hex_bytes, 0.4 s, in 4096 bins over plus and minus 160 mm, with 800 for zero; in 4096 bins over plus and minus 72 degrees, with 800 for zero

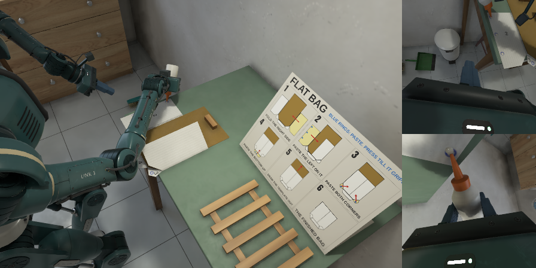R -106 786 885, 20 55 81, -97 0 24, 45. L -335 796 827, 70 71 13, 18 0 -98, 0. Base. Camera 837, 1 79 62, 100 -1 0

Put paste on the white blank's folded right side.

6926C54FE7E37FE69CAEF7FA821802800800800FFF800800800
